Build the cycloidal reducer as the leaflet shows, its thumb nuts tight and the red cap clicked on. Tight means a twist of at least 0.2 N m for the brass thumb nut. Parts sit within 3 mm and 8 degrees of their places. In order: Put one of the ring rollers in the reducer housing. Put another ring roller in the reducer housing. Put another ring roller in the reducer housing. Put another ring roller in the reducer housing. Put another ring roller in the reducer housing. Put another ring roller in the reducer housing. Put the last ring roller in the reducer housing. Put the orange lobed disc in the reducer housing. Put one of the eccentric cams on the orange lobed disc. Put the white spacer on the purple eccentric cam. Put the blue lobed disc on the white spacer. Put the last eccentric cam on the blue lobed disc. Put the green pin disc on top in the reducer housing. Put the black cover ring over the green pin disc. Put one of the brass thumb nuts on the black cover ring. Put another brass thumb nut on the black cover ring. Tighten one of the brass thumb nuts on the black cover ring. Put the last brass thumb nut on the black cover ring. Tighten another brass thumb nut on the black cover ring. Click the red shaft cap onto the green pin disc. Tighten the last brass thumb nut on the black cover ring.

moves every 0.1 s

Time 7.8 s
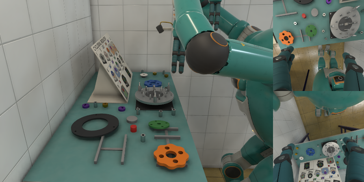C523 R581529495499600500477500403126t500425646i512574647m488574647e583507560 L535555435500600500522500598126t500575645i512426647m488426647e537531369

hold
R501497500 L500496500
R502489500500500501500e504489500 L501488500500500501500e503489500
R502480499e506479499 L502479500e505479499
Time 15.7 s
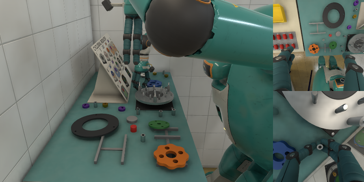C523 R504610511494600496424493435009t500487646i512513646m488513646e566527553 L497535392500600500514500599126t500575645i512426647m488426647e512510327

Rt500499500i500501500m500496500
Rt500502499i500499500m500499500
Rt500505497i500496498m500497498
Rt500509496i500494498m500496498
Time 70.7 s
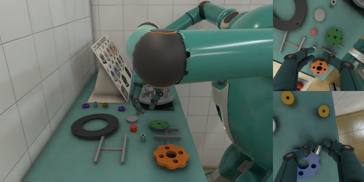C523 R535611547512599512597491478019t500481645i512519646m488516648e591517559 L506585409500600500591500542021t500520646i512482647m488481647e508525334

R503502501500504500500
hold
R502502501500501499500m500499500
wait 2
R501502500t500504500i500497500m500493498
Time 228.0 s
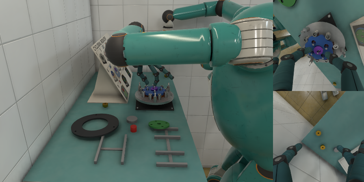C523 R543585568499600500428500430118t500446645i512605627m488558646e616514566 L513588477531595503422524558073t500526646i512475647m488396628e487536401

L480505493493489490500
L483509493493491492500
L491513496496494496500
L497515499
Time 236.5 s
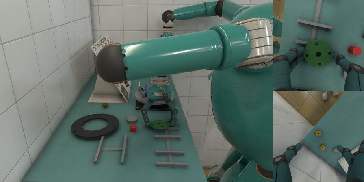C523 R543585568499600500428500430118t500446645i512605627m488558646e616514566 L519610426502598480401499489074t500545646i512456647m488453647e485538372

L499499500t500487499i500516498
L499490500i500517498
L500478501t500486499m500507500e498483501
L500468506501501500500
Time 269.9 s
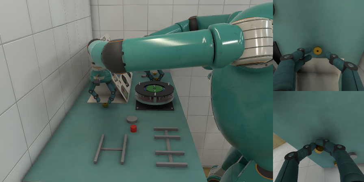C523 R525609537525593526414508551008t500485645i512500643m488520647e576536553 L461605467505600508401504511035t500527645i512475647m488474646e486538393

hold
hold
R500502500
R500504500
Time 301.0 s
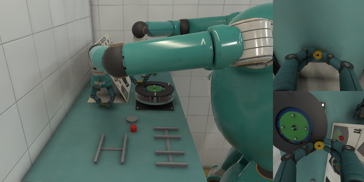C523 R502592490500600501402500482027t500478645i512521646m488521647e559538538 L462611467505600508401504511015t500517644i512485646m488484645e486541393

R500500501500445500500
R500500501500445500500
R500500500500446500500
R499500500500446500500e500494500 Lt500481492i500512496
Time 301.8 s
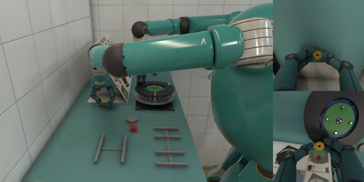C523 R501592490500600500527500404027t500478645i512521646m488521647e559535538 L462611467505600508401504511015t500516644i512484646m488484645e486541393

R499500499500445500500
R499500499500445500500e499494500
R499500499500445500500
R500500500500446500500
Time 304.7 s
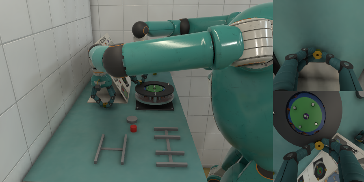C523 R502592490499600500414500450017t500482645i512516646m488517647e559537538 L462611467505600508401504511015t500516644i512484646m488483646e486541393

R501500499500559500500t500507497i500496498
R501500499500559500500m500493498
R501500499500559500500m500494498
R500500499500559500500t500508497i500494498m500493497e500503499
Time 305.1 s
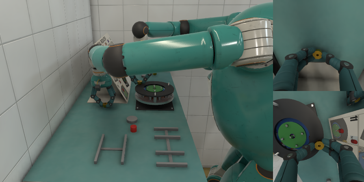C523 R502592489500600501407500536017t500483645i512517646m488517647e559539538 L462611467505600508401504511015t500516644i512484646m488483646e486541393

R500500499500559500500t500509497i500493498m500492497
R500500500500559500500t500510497m500491497
R499500500500559500500t500510496i500492498
R499500500500559500500
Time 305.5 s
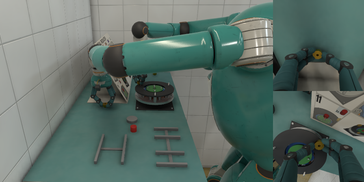C523 R501592489501600500469500595017t500482645i512516646m488516646e559541537 L462611467505600508401504511015t500516644i512484646m488483646e486541393

R499500500500559500500i500493498e500504499
R499500500500559500500t500509496i500494498
R499500500500555500500t500509497i500495498m500493498
R500500501500534500500
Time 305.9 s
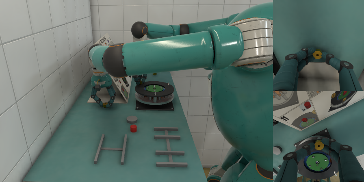C523 R501592489501600500549500587017t500482645i512516646m488517647e558544536 L462611467505600508401504511015t500516644i512484646m488483646e486541393

R500500501500512500500
hold
R500500500
Rt500507497i500497499m500495498
Rt500502499i500499499m500498499
R500500500500496500500t500499500i500501500m500501500
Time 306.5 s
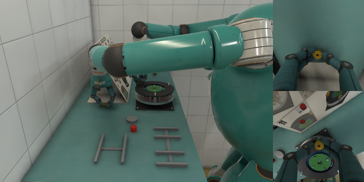C523 R501592489501600500552500585018t500482645i512516646m488517646e559544536 L462611467505600508401504511015t500516644i512484646m488483646e486541393

R500500500500475500500t500498500i500502500m500502500
R501500500500453500500t500497500i500503500m500503500e500492503
R501500500500444500500m500503500
R501499500500442500500
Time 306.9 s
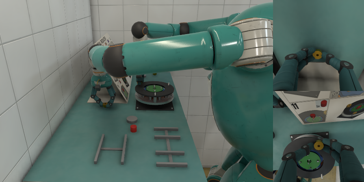C523 R501592490501600500497500600023t500479645i512519646m488519647e558542537 L462611467505600508401504511015t500516644i512484646m488483646e486541393

R501499499500441500500t500499500i500502500m500502500
R500500500500441500500
R500500501500441500500t500499500e501493502
R501500501500441500500
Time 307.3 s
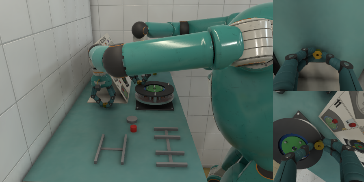C523 R501592489500600501420500560026t500478645i512521646m488521647e558540537 L462611467505600508401504511015t500516644i512484646m488483646e486541393

R501500501499441500500
R500501501499441500500
R499500501500441500500
R500500501501441500500e499492501
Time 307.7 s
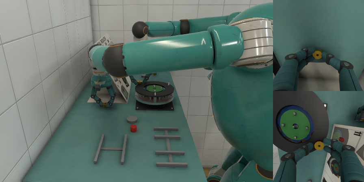C523 R502592490500600500403500475027t500477645i512521646m488521647e559538538 L462611467505600508401504511015t500516644i512484646m488483646e486541393

R500500500500442500500
R500500500500442500500
R500500501500441500500
R499500501500441500500
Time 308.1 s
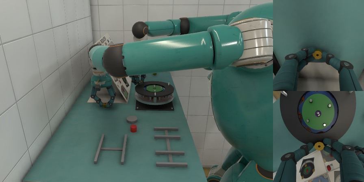C523 R502592490499600500459500409027t500477645i512521646m488521647e559536538 L462611467505600508401504511015t500516644i512484646m488483646e486541393

R498500500500441500500
R499500500500441500500e499494499
R499499500500441500500
R499499500500441500500
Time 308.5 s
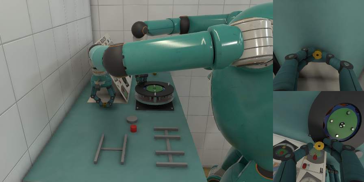C523 R501592490499600500545500411027t500477645i512521646m488521647e559534538 L462610467505600508401504511015t500516644i512484646m488483646e486541393

R500501499500441500500
R499500500500442500500
R499500500500442500500
R500500499500441500500e499495500
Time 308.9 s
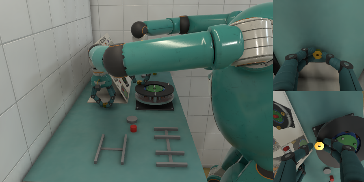C523 R501592490500600499598500479027t500477645i512521646m488521647e558534538 L462611467505600508401504511015t500516644i512484646m488483646e486541393

R500500498500441500500
R500500499500445500500
R500500500500466500500
R500500500500488501500
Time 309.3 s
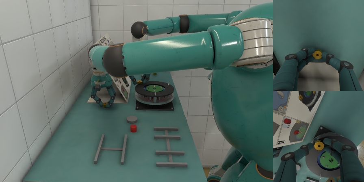C523 R501592490501600500587500550027t500477645i512521646m488521647e558533538 L462611467505600508401504511015t500516644i512484646m488483646e486541393

hold
hold
R500500500500501500500t500504500i500497500m500496500
R500500500500505499500i500496500m500495500
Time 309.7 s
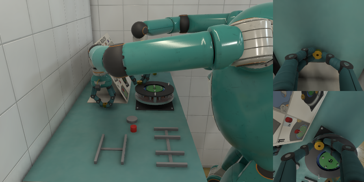C523 R501592490500600500586500551026t500478645i512521646m488521647e558533538 L462611467505600508401504511015t500516644i512484646m488483646e486541393

R500500501500525500500t500504500
R500500501500547500500i500499500m500498499e500499501
R500500501500557500500t500510496i500493498m500492497
R500499501500558500500t500518492i500488495m500486494
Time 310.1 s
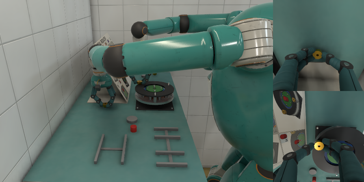C523 R501592490500600500600500495018t500482645i512517646m488517646e558533538 L462611467505600508401504511015t500516644i512484646m488483646e486541393

R500499501500558500500t500518492i500487495m500486495
R500499501500559500500t500516493
R500499500500559500500t500515494i500490497e501500500
R501499500500559500500t500514495m500488496
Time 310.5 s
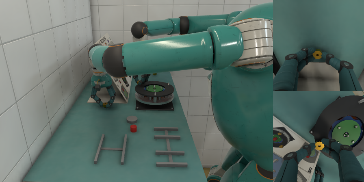C523 R501592490500600500559500419015t500484644i512515645m488516646e558534538 L462610467505600508401504511015t500516644i512484646m488483646e486541393

R501499500500559500500t500513495
R500500500500559500500t500512495i500491497m500489497
R500500500500559500500t500511495i500492497m500490497
R500500500500559500500t500510496i500493497m500491497e500501500
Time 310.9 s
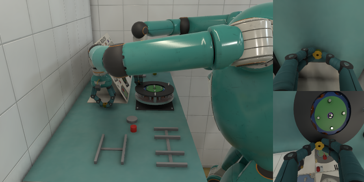C523 R502592490500600500474500403015t500484645i512516646m488516646e559536538 L462610467505600508401504511015t500516644i512484646m488483646e486541393

R500500499500559500500t500509497i500494498m500492498
R500500499500559500500t500508497m500493498
R500500500500559500500i500495498
R500500500500559500500t500508497m500494498
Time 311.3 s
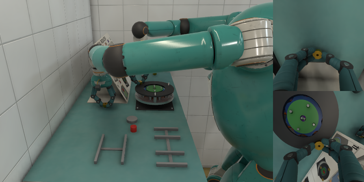C523 R502592490500600500408500460016t500483645i512516646m488516646e559538538 L462611467505600508401504511015t500516644i512484646m488483646e486541393

R500500499500559500500t500507497i500496499m500495498e500502499
R500501499500559500500
R500501499500559500500t500506498i500497499
R500500499500559500500
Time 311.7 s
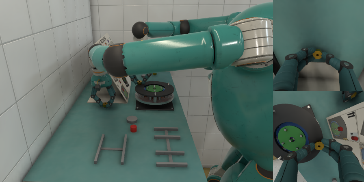C523 R502592489500600500411500546016t500483645i512516646m488516646e559539538 L462610467505600508401504511015t500516644i512484646m488483646e486541393

R499500500500559500500t500507497i500496498m500494498
R499500500500559500500t500508497i500495498e499503499
R499500500500559500500
R499500500500559500500t500509497m500493498
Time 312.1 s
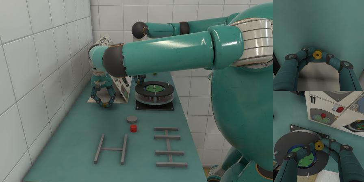C523 R501592489500600500480500598016t500483645i512516645m488516646e559542537 L462611467505600508401504511015t500516644i512484646m488483646e486541393

R499500500500559500500i500494499
R500500500500555500500i500494498m500492497e500504498
R500500500500534500500
R500500500500512500500
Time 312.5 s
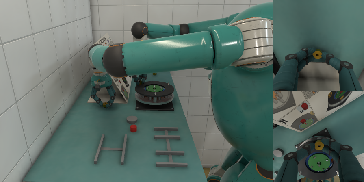C523 R501592489500600500551500586016t500483645i512516646m488516646e559544536 L462610467505600508401504511015t500516644i512484646m488483646e486541393

Rt500508497i500495498m500493498
hold
Rt500506498i500496499m500495499
Rt500502500i500499500m500498500
R501500500500496500500t500499500i500501500m500501500
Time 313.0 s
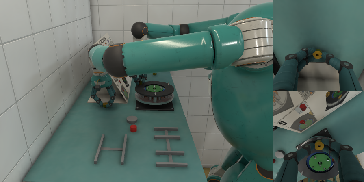C523 R501592489500600500552500585017t500483645i512516646m488516647e559544536 L462611467505600508401504511015t500516644i512484646m488483646e486541393

R501500500500477500500t500498500i500502500m500502500
R501500500500456500500t500497500i500503500m500503500
R501500500500447500500
R500500500500446500500m500502500
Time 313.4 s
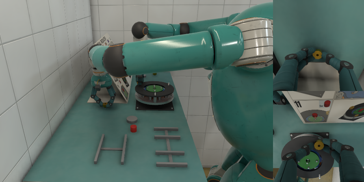C523 R501593489500600500490500600023t500480645i512519646m488519647e559543537 L462611467505600508401504511015t500516644i512484646m488483646e486541393

R500500500500446500500
R501500500500445500500t500499500e500492502
R502500500500445500500i500501500m500501500
R501500501500445500500t500498500i500502500m500501500
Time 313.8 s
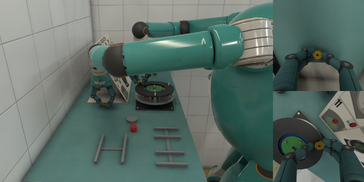C523 R502592489500600501420500560024t500479646i512520646m488520647e559540537 L462610467505600508401504511015t500516644i512484646m488483646e486541393

R500500501500445500500t500499500
R500499501500446500500m500501500
R500500501500446500500
R500500501500445500500e500493502
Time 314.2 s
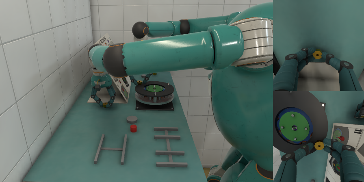C523 R502593490500600500402500482026t500478646i512521646m488521647e559539538 L462611467505600508401504511015t500516644i512484646m488483646e486541393

R500500501500445500500
R499500500500445500500
R499500500500445500500
R499500501500446500500
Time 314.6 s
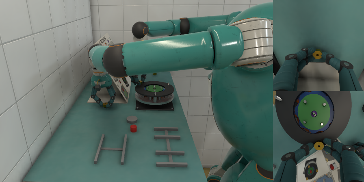C523 R502592490499600500447500415026t500478646i512521646m488521647e559536538 L462611467505600508401504511015t500516644i512484646m488483646e486541393

R499500501500446500500
R499500500500445500500e499494500 Lt500482491m500514495
R499500500500445500500
R499499500500445500500
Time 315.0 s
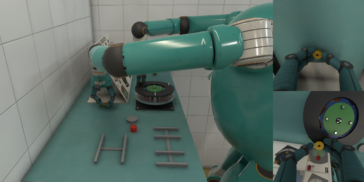C523 R501592490500600499527500404026t500478646i512521646m488521647e559535538 L462611467505600508401504511015t500516644i512484646m488483646e486541393

R500500500500445500500
R500500500500446500500
R499500500500446500500
R499500499500445500500e499495499
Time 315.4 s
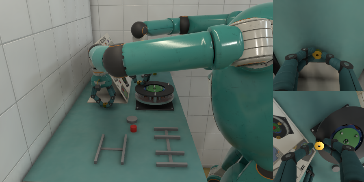C523 R501592490500600499589499455026t500478646i512521646m488521647e558534538 L462611467505600508401504511015t500515644i512484646m488483646e486541393

R500500499500445500500
R500499499500445501500
R500500499500445501500
R500500500500449500500
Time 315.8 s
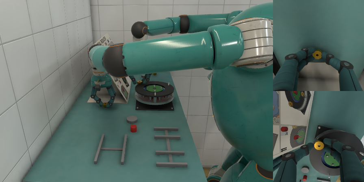C523 R501592490500600499594500535026t500478646i512521646m488521647e558533538 L462611467505600508401504511015t500515644i512484646m488483646e486541393

R500500500500469500500
R500500500500489500500
R500500500
hold
Rt500504500i500497500m500495500
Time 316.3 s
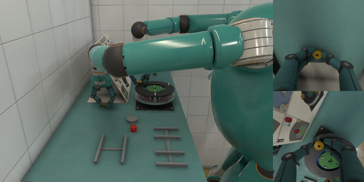C523 R501592490500600499585500552026t500478646i512521646m488521647e558533538 L462611467505600508401504511015t500515644i512484646m488483646e486541393

Rt500511500i500489500m500489500
R500500500500505500500t500507498i500495499m500494498
R500500500500524500500t500516493i500488496m500487495e500497500
R500500501500545500500t500525486i500483492m500479490
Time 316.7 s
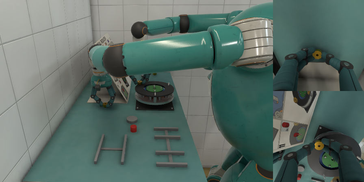C523 R501592490500600499596500529016t500483645i512515646m488516646e558533538 L462610467505600508401504511015t500515644i512484646m488483646e486541393

R500499501500554500500t500527485i500482491m500479490
R500499502500556500500t500527485i500481491m500478490
R500499501500557500500t500527486i500481492
R501499501500557500500t500526486e500499501
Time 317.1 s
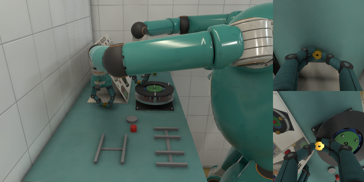C523 R501593490500600499585500447014t500484644i512515645m488516646e558534538 L462611467505600508401504511015t500515644i512484646m488483646e486541393

R501499501500556500500
R501499501500556500500
R501499500500557500500
R501499500500557500500
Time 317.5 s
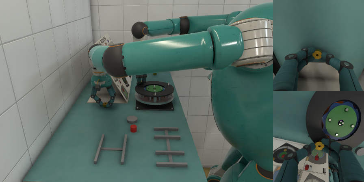C523 R501593490499600500516500401014t500485644i512515645m488516646e559535538 L462610467505600508401504511015t500515644i512484646m488483646e486541393

R501499500500556500500
R501499500500556500500e500500500
R501499499500557500500
R501499499500557500500 Lt500483492i500514494m500515494
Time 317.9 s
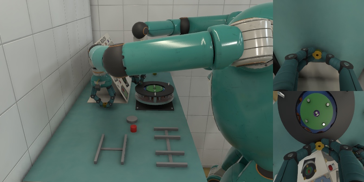C523 R502593490499600500435500424014t500484644i512515645m488516646e559536539 L462610467505600508401504511015t500515644i512484646m488483646e486541393

R500499499500556500500
R500500499500556500500
R500500499500557500500e499501499
R500499499500557500500
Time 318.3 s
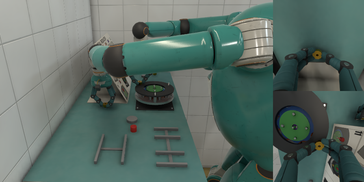C523 R502593490500600501400500499014t500484644i512515645m488515646e559538538 L462611467505600508401504511015t500515644i512484646m488483646e486541393

R500499499500556500500
R499499499500556500500
R499499499500557500500
R499499499500557500500
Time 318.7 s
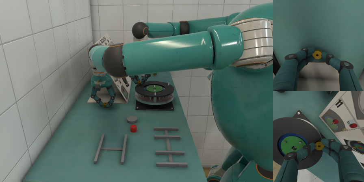C523 R501593489500600501433500575014t500484644i512515645m488515646e559540537 L462611467505600508401504511015t500515644i512484646m488483646e486541393

R499500500500556500500e500502499
R499500500500556500500
R499500500500556500500
R500500500500553500500
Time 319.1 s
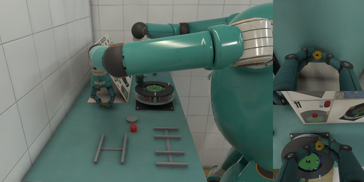C523 R501593489500600500511500599013t500485644i512514645m488515646e558542536 L462611467505600508401504511015t500515644i512484646m488483646e486541393

R500500501499533500500
R501500500500512500500
R501500500
hold
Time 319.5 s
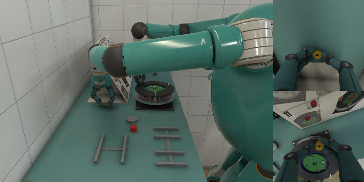C523 R501593489500600500530500595013t500485644i512514645m488516646e558543536 L462611467505600508401504511015t500515644i512484646m488483646e486541393

Rt500520491i500486495m500483494
Rt500507497i500495498m500494498
R501500500499496500500t500499500i500501500m500501500
R502500500499477500500t500498500i500502500m500502500
R502500500500457500500t500497500i500503500m500503500e500493502
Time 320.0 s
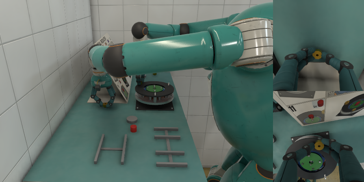C523 R501593489500600500507500600018t500482645i512517646m488517646e559543537 L462611467505600508401504511015t500515644i512484646m488483646e486541393

R501500500501449500500
R501500500500447500500
R501500500500446500500
R500499500500446500500
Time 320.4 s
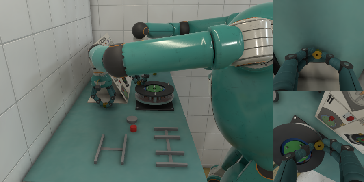C523 R502593489500600501432500574022t500480645i512518646m488520646e559541537 L462611467505600508401504511015t500515644i512484646m488483646e486541393

R500499501500446500500
R500500501500446500500e500492502
R500500501500446500500
R500499501500445500500i500500499
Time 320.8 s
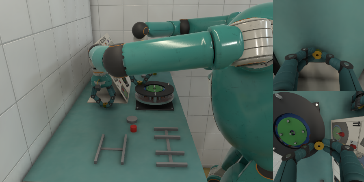C523 R502593490500600501400500501022t500480645i512518646m488520646e559538538 L462611467505600508401504511015t500515644i512484646m488483646e486541393

R500500501500445500500t500499500i500502500m500501500
R500500501500450500500
R500500500500469500500
R500500500500489500500t500499501i500501501m500501500
